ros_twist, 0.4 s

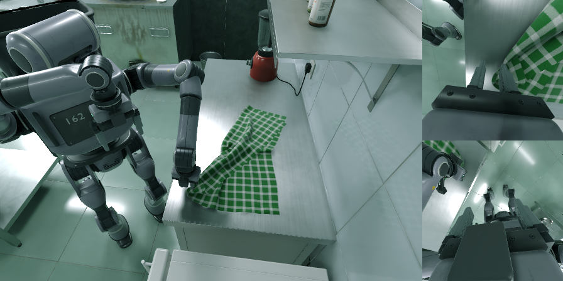R 401 38 1217, 0 0 -100, 0 -100 0, 94. L 478 184 926, -17 7 -98, 75 66 -8, 32. Camera 939 -52 1704, -55 42 -72, 61 79 -1

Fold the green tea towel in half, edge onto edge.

right_twist: {linear: {x: 0.000, y: 0.000, z: 0.000}, angular: {x: 0.00, y: 0.00, z: 0.00}}
right_gripper: {position: 0.094}
left_twist: {linear: {x: -0.018, y: 0.013, z: 0.087}, angular: {x: -0.05, y: -0.08, z: -0.15}}
left_gripper: {position: 0.032}
